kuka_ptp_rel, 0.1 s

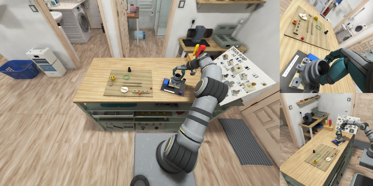R joints 32 48 11 59 31 64 -87, 594 -142 141, 3 -1 -100, 65 76 1, 47, tips 13 7 105, 20 66 105, 6 68 106. Torso joints 594. Base. Head 0 53. Camera 14 158 678, 60 0 -80, 0 -100 0

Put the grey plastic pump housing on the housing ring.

PTP_REL {A1 0.01, A2 0.09, A3 0.01, A4 0.02, A5 0.01, A6 -0.09, A7 -0.07}
GRIP(32.2)
